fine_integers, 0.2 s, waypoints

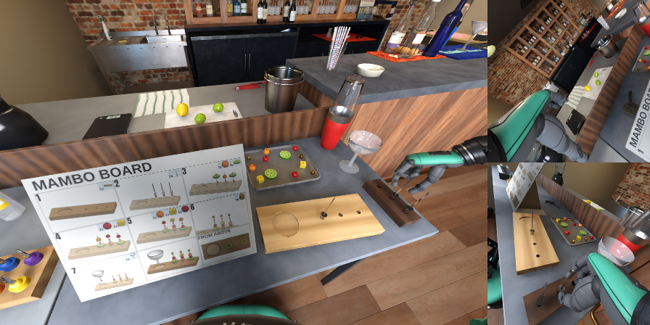R 430 -486 90, -23 21 -95, 58 82 4, 16, tips 15 25 125, 15 69 126, 7 44 74, -10 40 66, -21 39 60. L 320 422 454, 35 10 -93, -91 28 -31, 96, tips 15 12 123, 21 -106 124, 4 -106 125, -13 -107 122, -28 -104 102. Base. Head 0 42. Camera 103 0 513, 71 0 -70, 0 -100 0
43001,-48611,9042,-8535,-27128,-1965,1641,1530,2481,12469,1529,6890,12564,670,4354,7385,-999,3990,6586,-2112,3890,5973,32033,42206,45381,-16954,22166,-1859,9600,1506,1200,12308,2108,-10568,12423,398,-10622,12529,-1253,-10689,12155,-2813,-10440,10220,0,0,0,-6,7318

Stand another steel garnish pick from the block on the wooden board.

43009,-48628,5015,-8554,-27152,-1934,1609,1517,2533,12469,1517,6863,12562,667,4361,7403,-1006,3991,6570,-2085,3880,5981,32070,42216,45381,-16962,22235,-1958,9600,1506,1198,12309,2109,-10566,12423,397,-10620,12530,-1254,-10689,12155,-2814,-10439,10221,22,55,-6,-36,7298
